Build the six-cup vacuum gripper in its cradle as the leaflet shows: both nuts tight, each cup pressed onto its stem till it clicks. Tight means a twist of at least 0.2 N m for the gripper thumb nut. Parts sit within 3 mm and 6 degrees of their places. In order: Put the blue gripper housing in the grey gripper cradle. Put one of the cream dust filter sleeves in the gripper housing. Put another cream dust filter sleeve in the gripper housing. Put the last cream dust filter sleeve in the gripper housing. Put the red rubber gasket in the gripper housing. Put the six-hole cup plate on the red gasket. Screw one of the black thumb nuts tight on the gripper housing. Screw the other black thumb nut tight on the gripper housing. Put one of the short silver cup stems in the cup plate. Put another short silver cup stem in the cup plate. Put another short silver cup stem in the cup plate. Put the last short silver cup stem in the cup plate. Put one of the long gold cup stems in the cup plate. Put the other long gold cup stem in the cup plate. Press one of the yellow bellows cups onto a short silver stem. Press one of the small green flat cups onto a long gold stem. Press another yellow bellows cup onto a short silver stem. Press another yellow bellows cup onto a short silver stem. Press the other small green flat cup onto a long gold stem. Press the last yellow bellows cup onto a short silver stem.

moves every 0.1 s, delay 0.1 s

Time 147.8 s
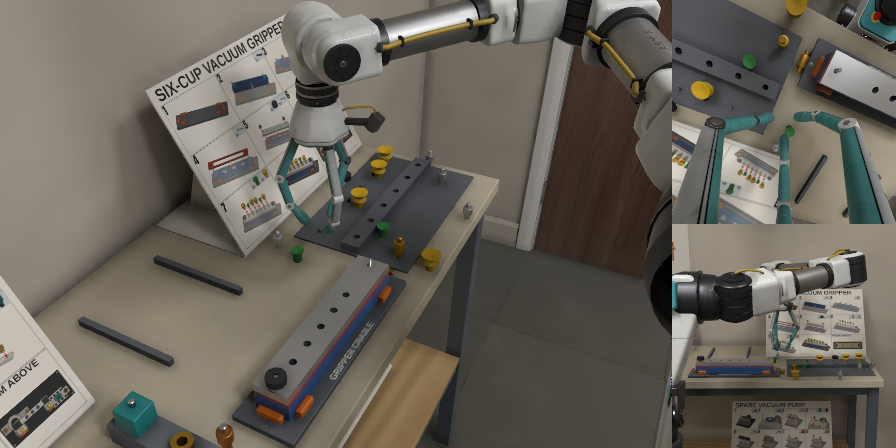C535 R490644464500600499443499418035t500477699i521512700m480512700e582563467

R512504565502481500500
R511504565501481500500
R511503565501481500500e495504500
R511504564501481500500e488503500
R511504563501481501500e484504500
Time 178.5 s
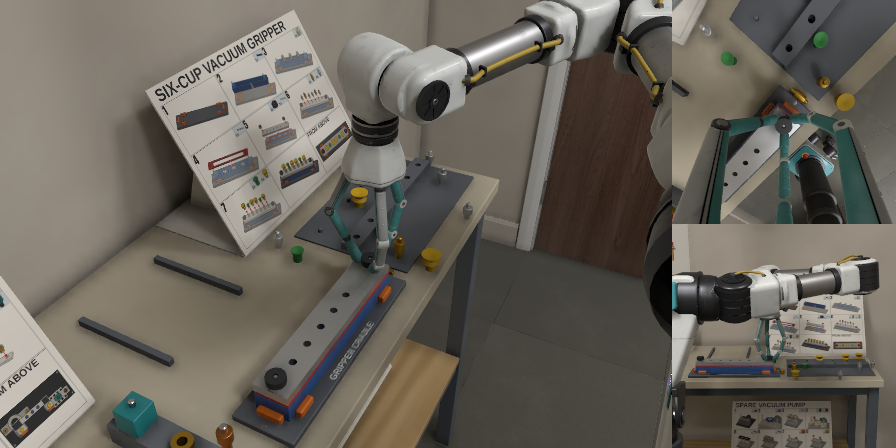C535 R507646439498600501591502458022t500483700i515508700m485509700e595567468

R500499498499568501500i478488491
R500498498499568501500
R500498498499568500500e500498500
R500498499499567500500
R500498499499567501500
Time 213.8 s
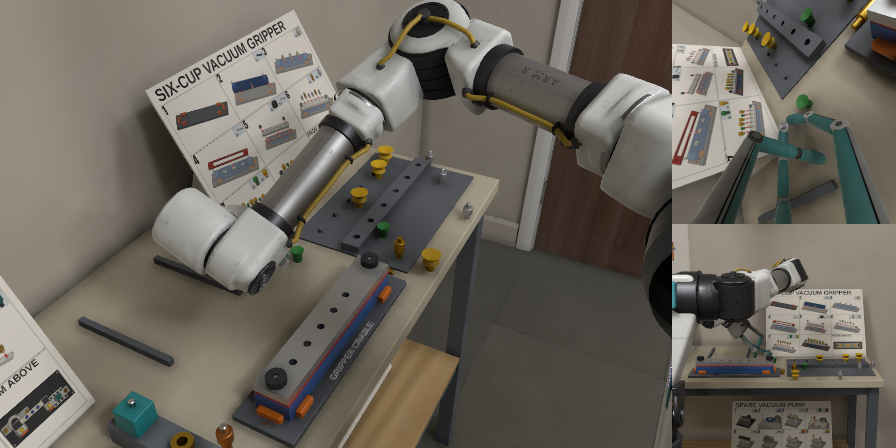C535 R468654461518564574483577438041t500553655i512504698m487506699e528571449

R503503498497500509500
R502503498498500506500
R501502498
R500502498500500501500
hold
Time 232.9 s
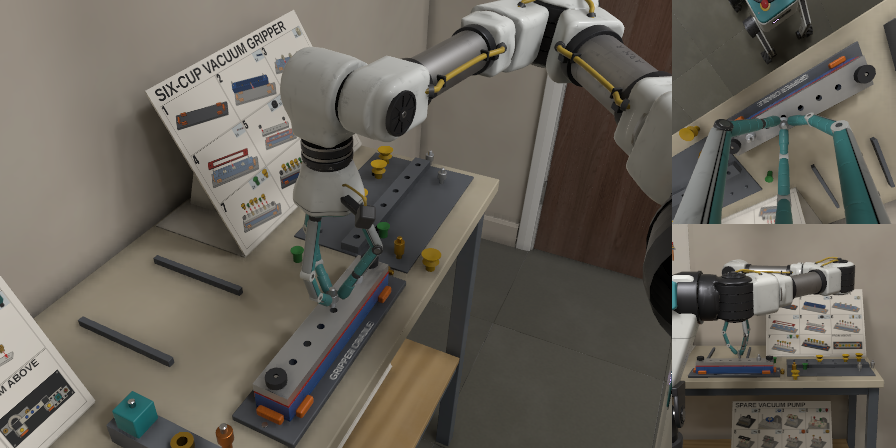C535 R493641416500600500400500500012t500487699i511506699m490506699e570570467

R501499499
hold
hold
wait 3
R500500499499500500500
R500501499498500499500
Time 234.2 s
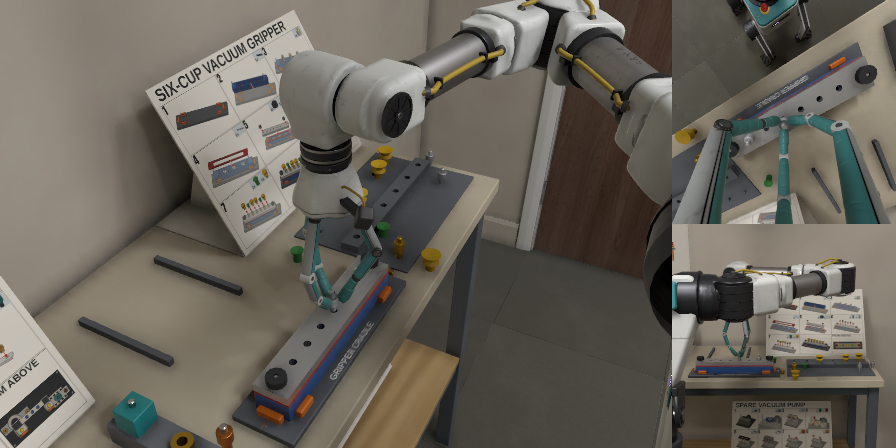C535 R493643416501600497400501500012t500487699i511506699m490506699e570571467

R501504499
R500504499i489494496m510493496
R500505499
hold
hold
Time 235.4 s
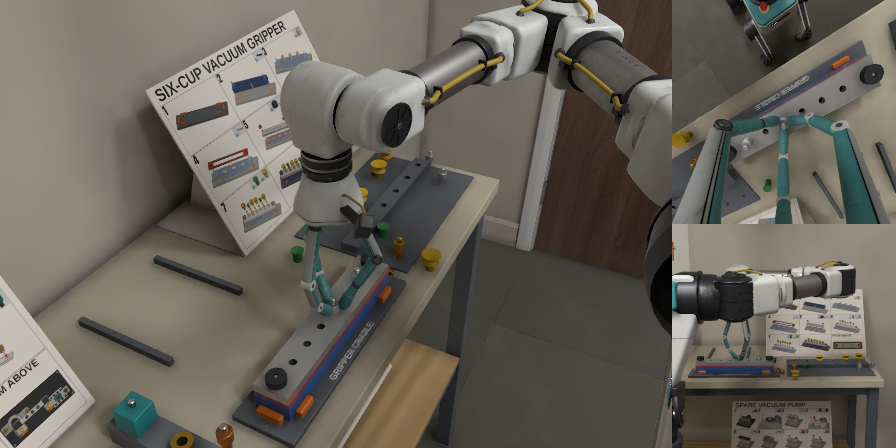C535 R493646416501600497400501500014t500486699i511507699m489505699e570572467

R501499499t500499500i501501500m499501500
Rt500498500i502501499m498501500
Rt500497500i502501500m497502500
Rt500496500i503502500m497502500
Ri503502500m496503500
hold
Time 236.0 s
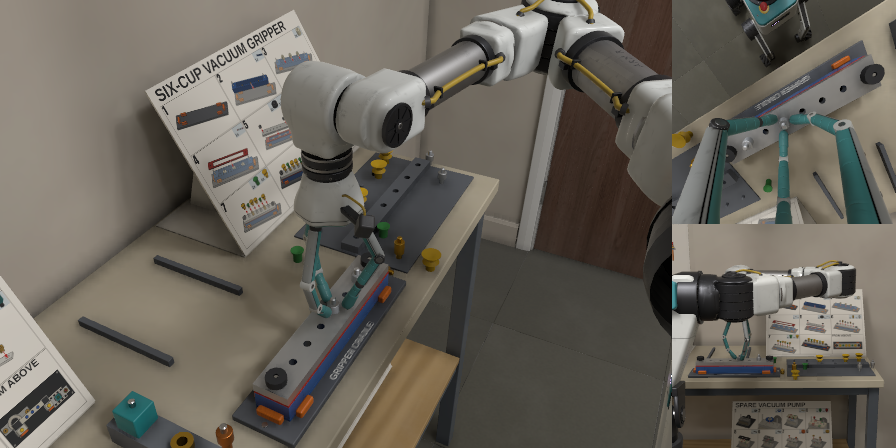C535 R494646416501600497400501500022t500481699i515509699m485508699e570572467

Ri502501500
R500492499
R501482501
R507474511
R516474527501500500500t500499501
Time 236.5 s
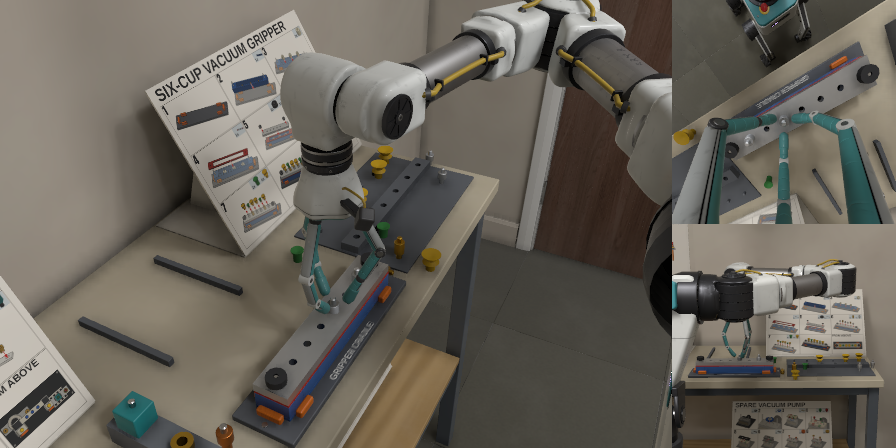C535 R494641418501600497400501500027t500481699i517510699m483510700e572570467

R524481542e544497504
R529492552e552502503
R530500556e554505501
R531503557501500500500
R531504557
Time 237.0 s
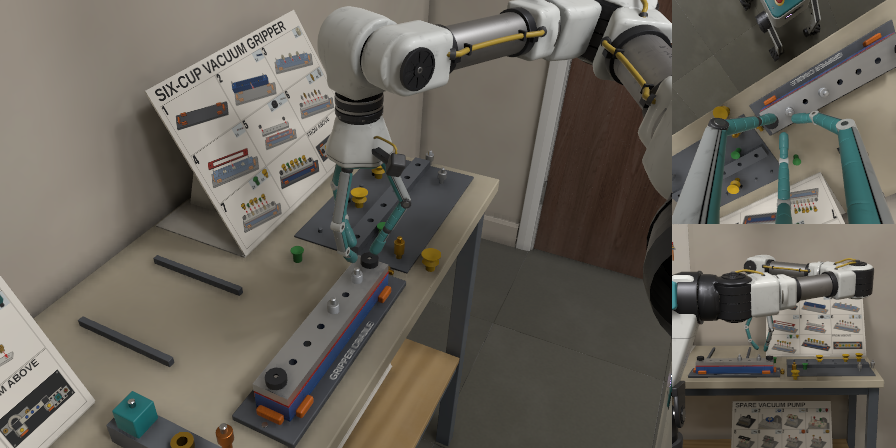C535 R505637437500600497400500500027t500480700i517510699m483510700e589570468

R532505557
R531505558
R531505557
R531504557502500500500
R531504557
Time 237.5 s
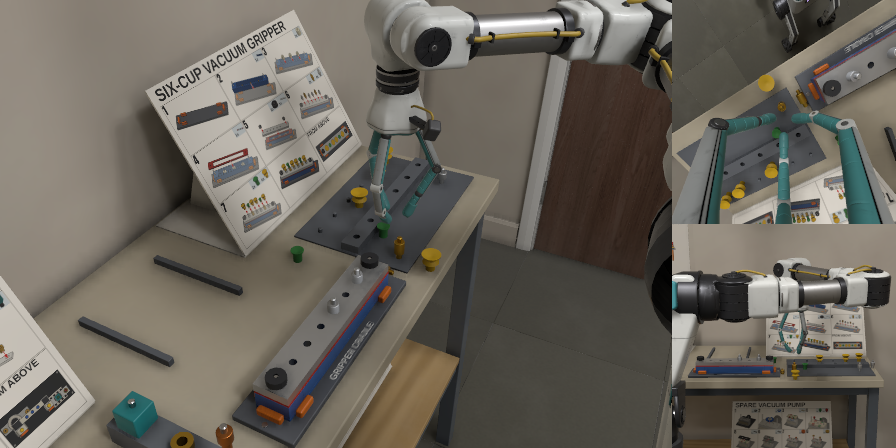C535 R520640466500600498400500499027t500480700i517510699m483510700e612575465

R532504557
R531504557
R531504557
R531504557502500500500
R531504556
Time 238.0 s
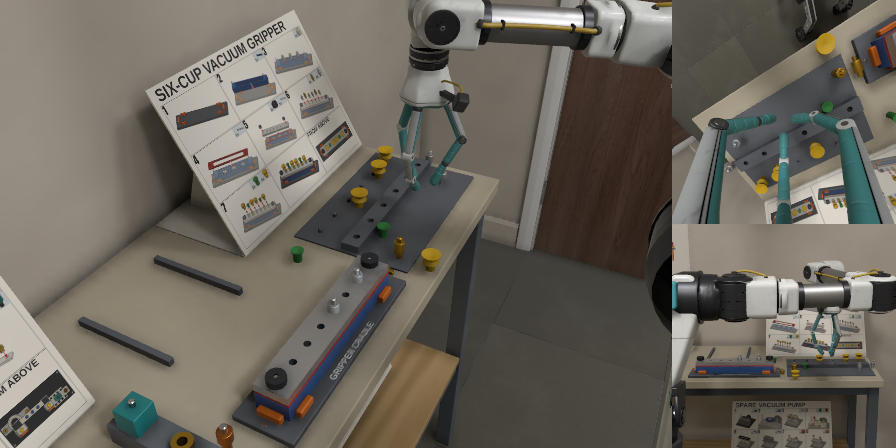C535 R534643493500600498400500499027t500480700i517510699m483510700e621576462

R530505555
R526506547
R520508536
R513508522
R507506510
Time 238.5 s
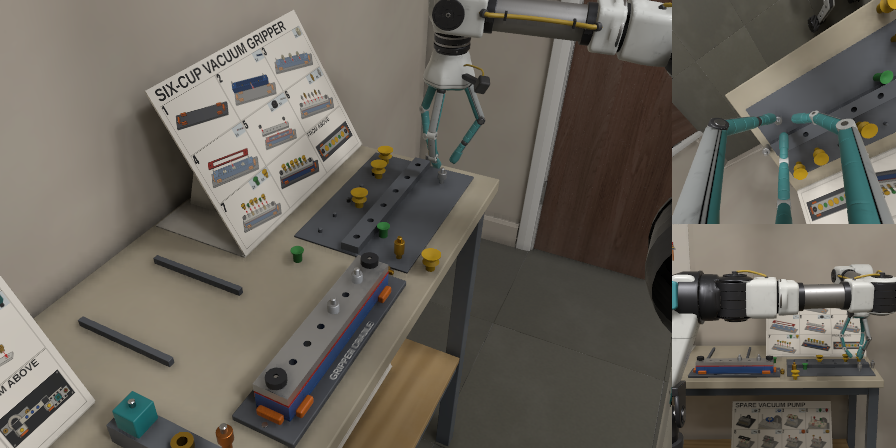C535 R545647513500600499400500499027t500480700i517510699m483510700e622577462

R502503502
R500501499
hold
hold
hold
R500507498
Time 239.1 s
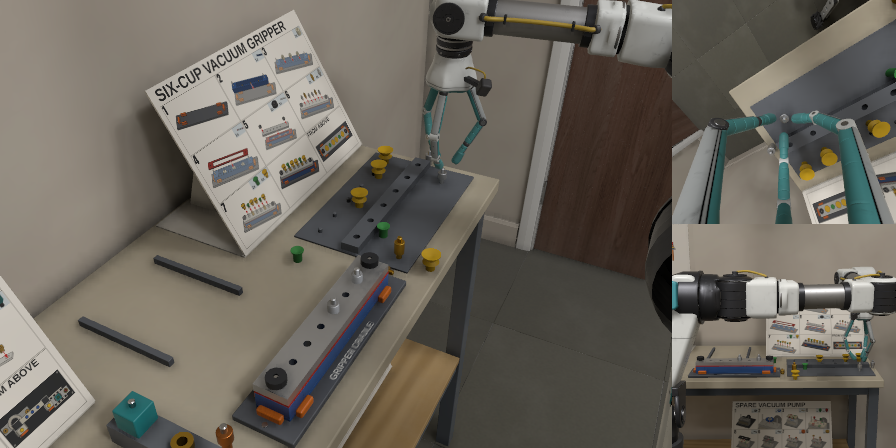C535 R545648514500600500400500499027t500480700i517510699m483510700e623577462

R500515498501499500500
R500518498
R500514499
R500508499
hold
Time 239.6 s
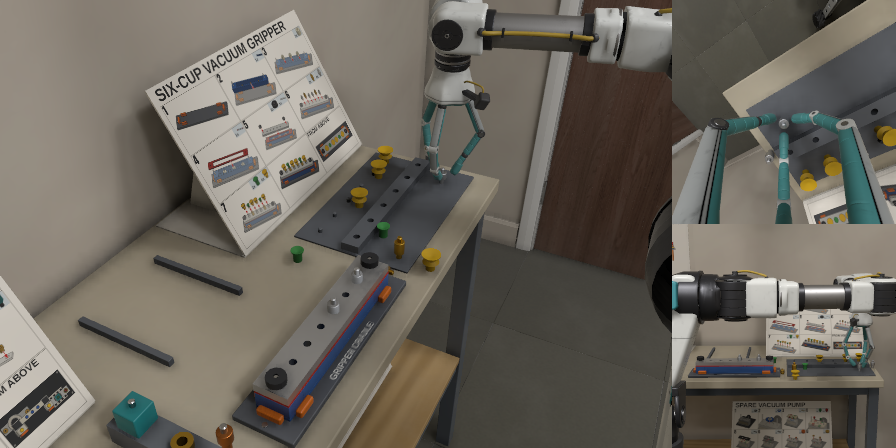C535 R545655514500600500400500499027t500480700i517510699m483510700e623578462

hold
hold
Rt500504500i499499501m503499500
Rt500506500i497498501m504498500
Rt500506500i496498500m504498500
Rt500506500i495497500m504497500
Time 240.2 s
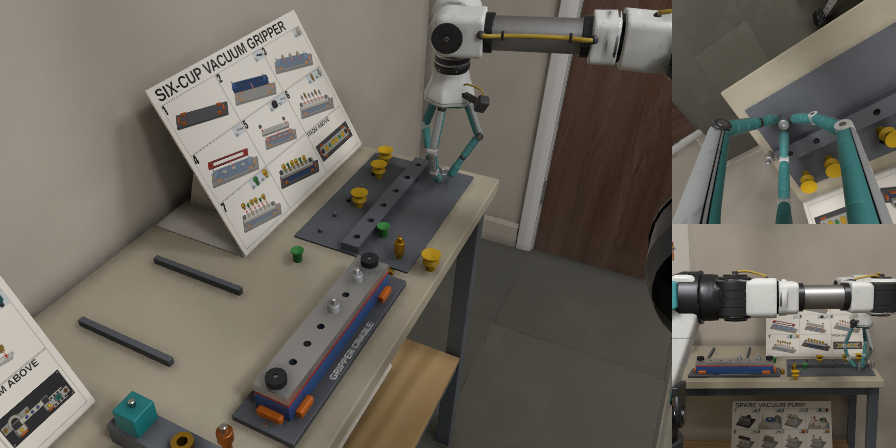C535 R545655514500600501400500499021t500484700i515509700m486508700e623578462

Rt500506500i495497500m504497500
Rt500506500i495497500m504497500
Rt500504498i496497498m504498498
Rt500507497i491494496m510495496
Rt500510495i487492494m513492494
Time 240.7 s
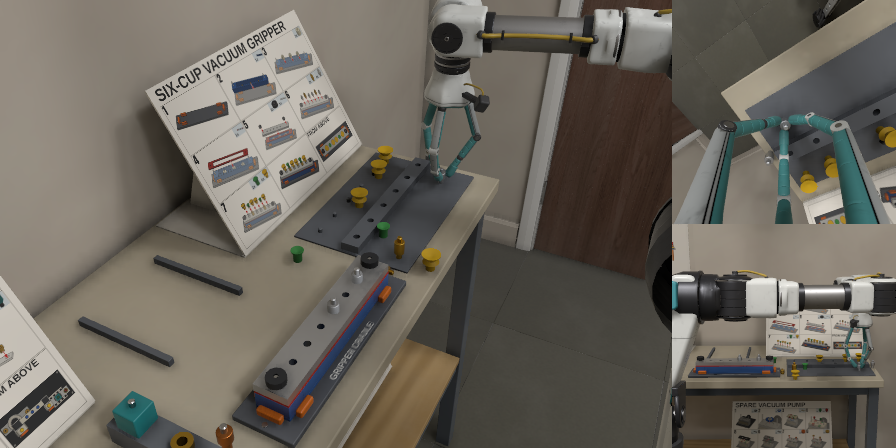C535 R545655514500600501400500499013t500489700i512507700m489507700e623578462

hold
Ri487493495m512493495
hold
Rt500508497
hold
R500497498
R498490493
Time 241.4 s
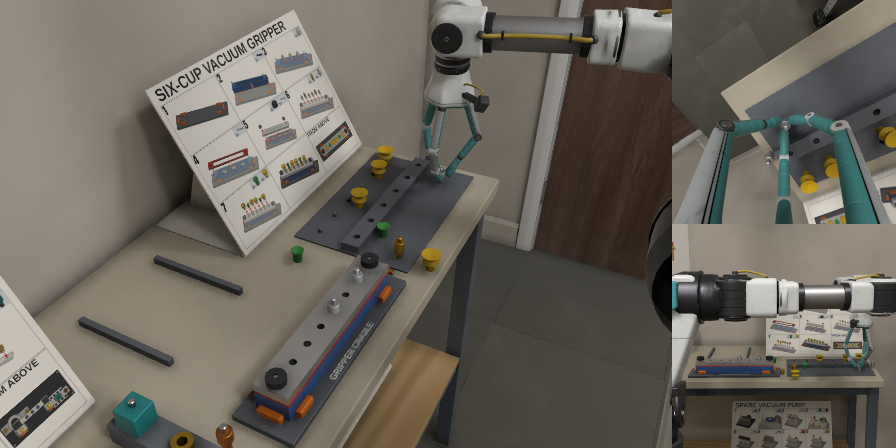C535 R545655514500600501400500499012t500490699i512507700m489507699e623578462

R493482485
R485479470
R478480455
R473484445
R471485441t500508498i486494495
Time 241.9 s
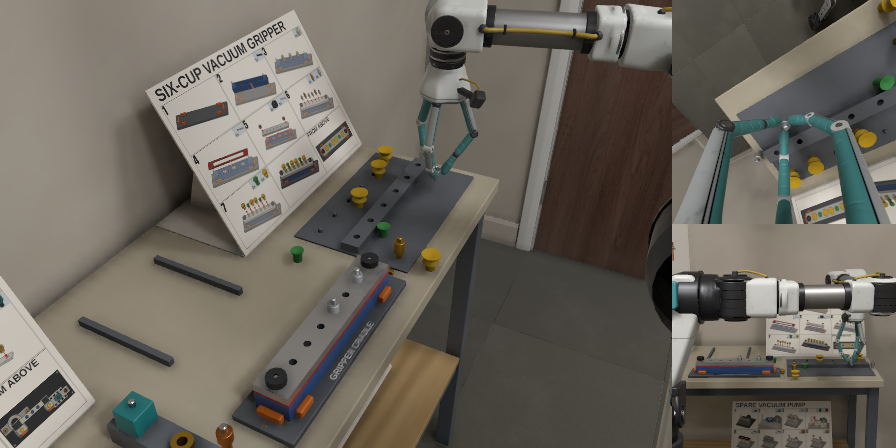C535 R539648502500600501400500499012t500490699i512507700m489507699e623577462

R470487440
R470487440
R470487440
R470486440
R470486441e474496508
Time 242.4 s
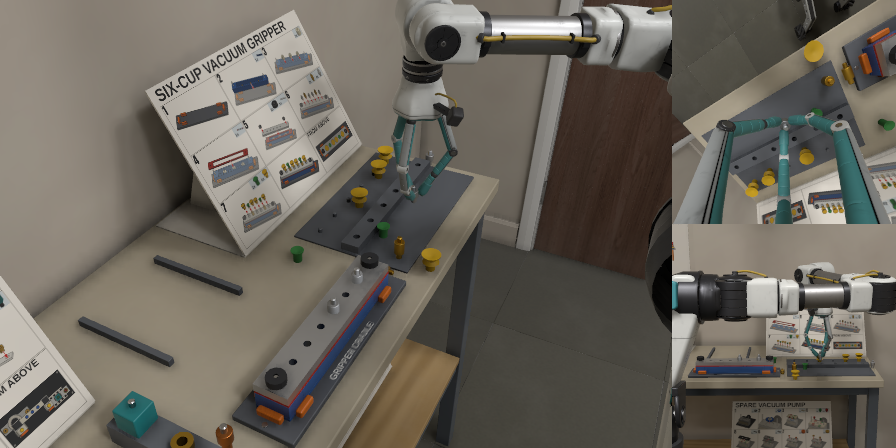C535 R527643479500600501400500499012t500490699i512507700m489506699e618577463

R470487440e470494508
R470487440
R470487440
R471487441
R471487441
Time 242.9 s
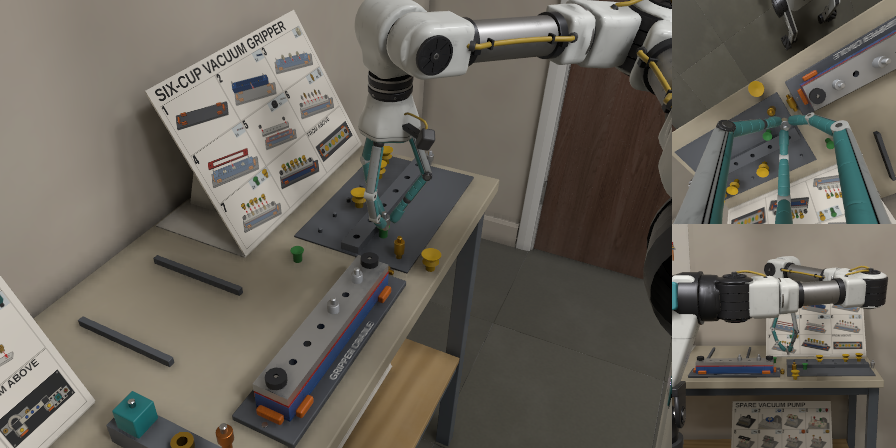C535 R513638453500600501400500499012t500490699i512507700m489506699e603575467

R470487440
R470487440
R470487440e447491497
R471490441e447491494
R472501444e449496492
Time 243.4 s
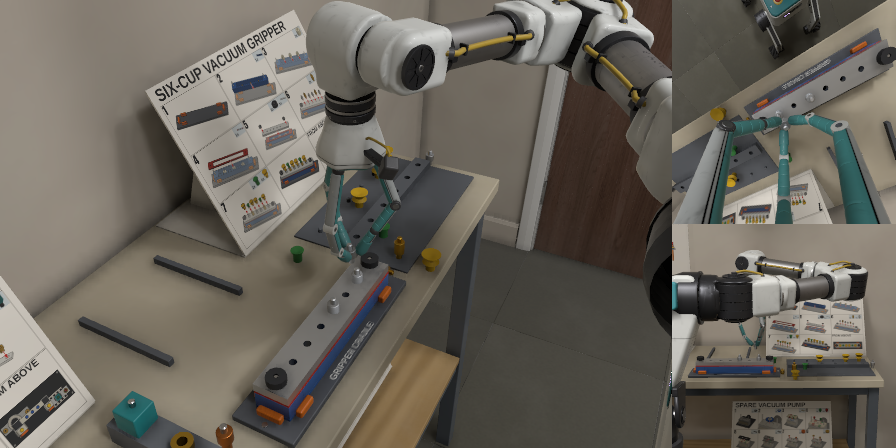C535 R498632424500600501400500499012t500490699i512507700m489506699e573571468

R476513451e457503492
R484523467
R493525483i486494494m513494495
R499519494
R501511498
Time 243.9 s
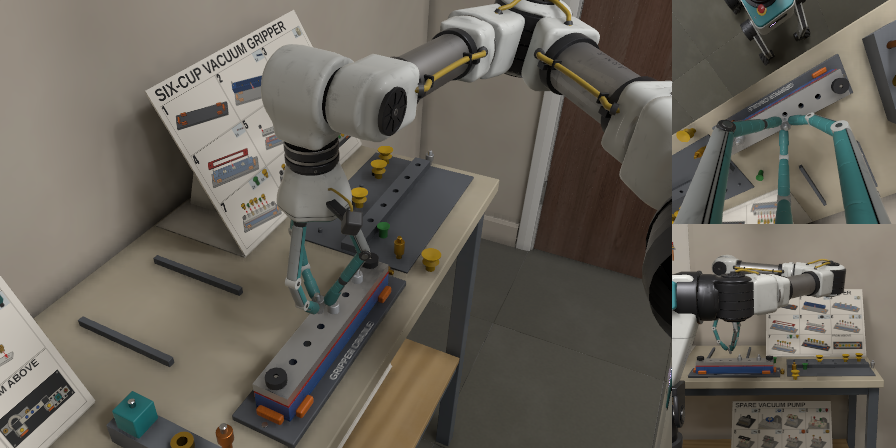C535 R489640408501600501400501499012t500490699i512507699m489506699e560574465

hold
R500501499
hold
hold
hold
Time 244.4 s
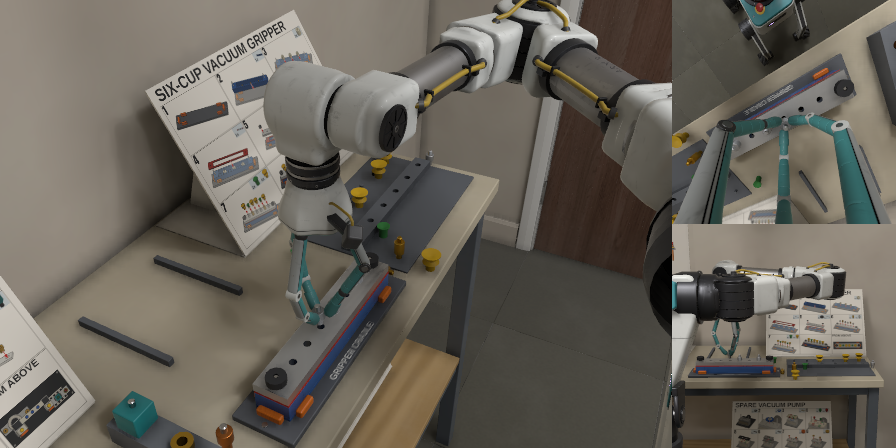C535 R489642408500600501400500499012t500490699i512507699m489506699e560575465

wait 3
Rm513495495
hold
hold
R502500499500500502500
R504502499499500506500
R505503499499500507500
